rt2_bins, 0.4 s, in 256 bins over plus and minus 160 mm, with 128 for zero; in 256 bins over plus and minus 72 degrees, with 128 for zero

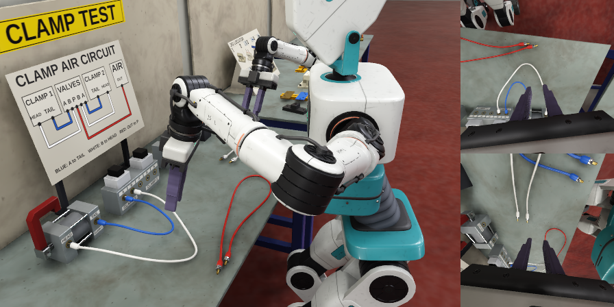R 339 -218 166, 20 46 -86, -91 41 0, 30. L 438 320 192, 24 0 -97, 1 100 0, 30. Base. Camera 177 1015 677, 16 -87 -46, -99 -16 -4

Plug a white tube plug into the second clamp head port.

0 164 118 91 127 128 128 195 128 128 128 128 128 128 195 128 128 128
